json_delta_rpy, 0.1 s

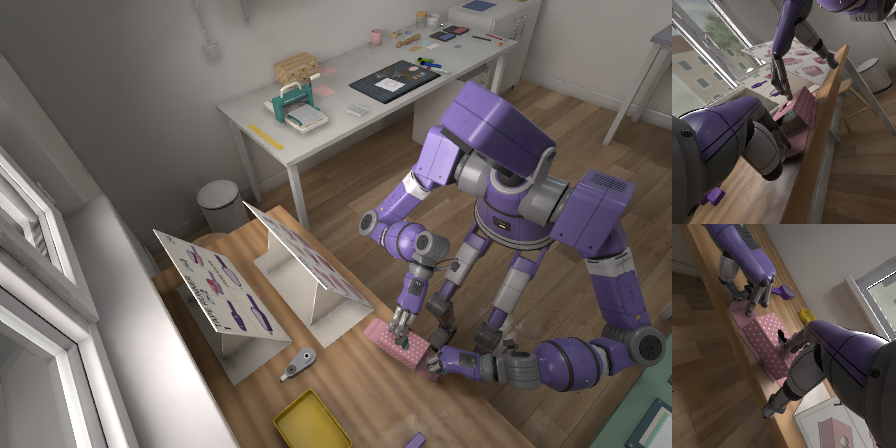R 431 -76 54, 19 -21 -96, 93 37 10, 96, tips 15 -9 124, 21 102 125, 4 102 125, -13 103 121. L 485 55 10, 28 -43 -86, -31 80 -50, 0, tips 21 -44 80, 17 -50 125, 6 -44 74, -10 -40 66. Base. Camera 896 188 1001, -47 -50 -73, -66 74 -9

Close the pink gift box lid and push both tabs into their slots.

{"right": {"position": {"x": 0.0, "y": -0.1, "z": -0.8}}}
